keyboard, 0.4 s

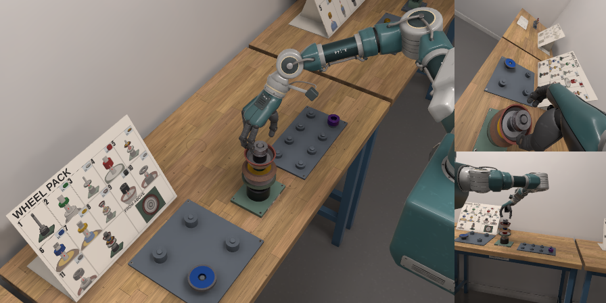R 74 1013 1001, 0 100 0, -77 0 -64, 62, tips 14 8 124, 23 85 125, 6 85 125, -10 41 65, -21 39 59. Base. Camera 1244, -1 73 69, 100 2 0

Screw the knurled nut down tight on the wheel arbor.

> d34 r59 s23 x1
